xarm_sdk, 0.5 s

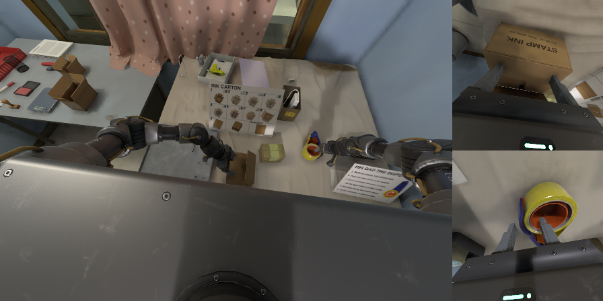R 555 -502 56, 34 -1 -94, 4 100 0, 47. L 376 9 122, 0 -47 -88, 100 0 0, 96. Base. Camera 109 8 873, 41 6 -91, 14 -99 0
right.set_servo_cartesian([555.3, -501.5, 56.4, 179.8, 20.1, 177.6])
right.set_gripper_position(363)
left.set_servo_cartesian([376.2, 9.5, 122.0, -180.0, 28.2, 89.8])
left.set_gripper_position(746)
base.move(0.0, 0.0, 0.0)

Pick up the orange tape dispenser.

right.set_servo_cartesian([554.7, -501.3, 31.4, 180.2, 20.2, 177.3])
left.set_servo_cartesian([376.2, 10.4, 118.1, -179.9, 27.9, 90.0])
base.move(-0.1, 0.0, 0.0)
